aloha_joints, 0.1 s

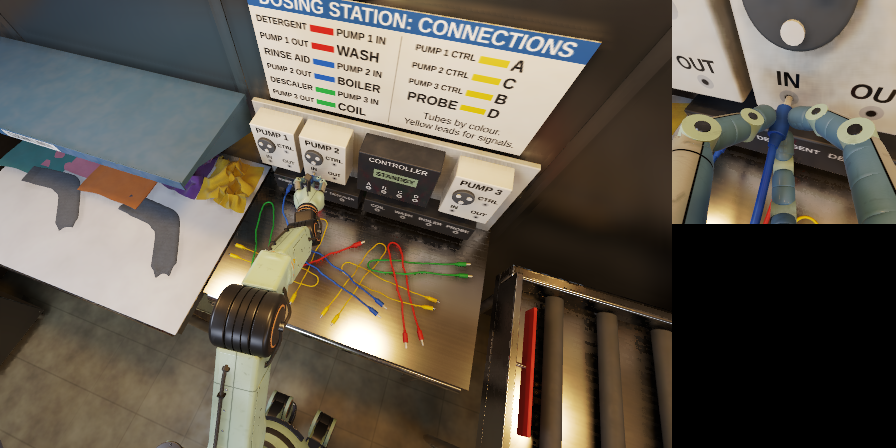R joints -10 33 94 -22 -26 138, 732 180 1081, 88 33 -34, 13 -85 -51, 12, tips 0 -16 146, 11 6 146, -12 6 146. Torso joints 280. Base. Camera 199 -141 1909, 44 20 -88, 38 -93 -2
[-0.180, 0.580, 1.648, -0.381, -0.460, 2.402, 0.09, 0.000, -0.016, 0.146, 0.011, 0.006, 0.146, -0.012, 0.006, 0.146, 0.280, 0.000, 0.000, 0.000]

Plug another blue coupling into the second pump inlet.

[-0.179, 0.592, 1.623, -0.393, -0.449, 2.415, 0.00, 0.000, -0.012, 0.144, 0.008, 0.005, 0.145, -0.007, 0.001, 0.143, 0.280, 0.000, 0.000, 0.000]
